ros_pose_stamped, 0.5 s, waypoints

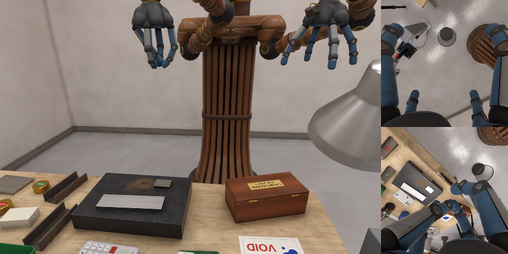R 792 -256 403, 0 0 -100, 0 100 0, 0, tips 0 19 167, 27 3 177, -1 29 179, -27 2 177. L 702 290 396, 0 0 -100, 0 -100 0, 195, tips 0 110 179, 110 0 179, 0 -110 179, -110 0 179. Camera 1555 -28 484, -92 -14 -37, -14 99 -3
right_pose: {position: {x: 0.7924, y: -0.2559, z: 0.4032}, orientation: {x: 0.000, y: -1.000, z: 0.001, w: 0.001}}
right_gripper: {position: 0.0000}
right_thumb: {thumb_x: 0.0000, thumb_y: 0.0191, thumb_z: 0.1674}
right_index: {index_x: 0.0274, index_y: 0.0032, index_z: 0.1773}
right_middle: {middle_x: -0.0007, middle_y: 0.0290, middle_z: 0.1786}
right_ring: {ring_x: -0.0274, ring_y: 0.0023, ring_z: 0.1773}
left_pose: {position: {x: 0.7017, y: 0.2902, z: 0.3960}, orientation: {x: 1.000, y: 0.000, z: -0.001, w: 0.001}}
left_gripper: {position: 0.1954}
left_thumb: {thumb_x: 0.0000, thumb_y: 0.1098, thumb_z: 0.1788}
left_index: {index_x: 0.1098, index_y: 0.0000, index_z: 0.1788}
left_middle: {middle_x: 0.0000, middle_y: -0.1099, middle_z: 0.1788}
left_ring: {ring_x: -0.1099, ring_y: 0.0000, ring_z: 0.1788}

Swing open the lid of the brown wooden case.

right_pose: {position: {x: 0.7924, y: -0.2558, z: 0.4032}, orientation: {x: 0.000, y: -1.000, z: 0.000, w: 0.001}}
right_gripper: {position: 0.0139}
right_thumb: {thumb_x: 0.0000, thumb_y: 0.0003, thumb_z: 0.1787}
right_index: {index_x: 0.0339, index_y: 0.0003, index_z: 0.1320}
right_middle: {middle_x: 0.0000, middle_y: 0.0336, middle_z: 0.1326}
right_ring: {ring_x: -0.0339, ring_y: 0.0004, ring_z: 0.1320}
left_pose: {position: {x: 0.7016, y: 0.2902, z: 0.3960}, orientation: {x: 1.000, y: 0.000, z: -0.001, w: 0.000}}
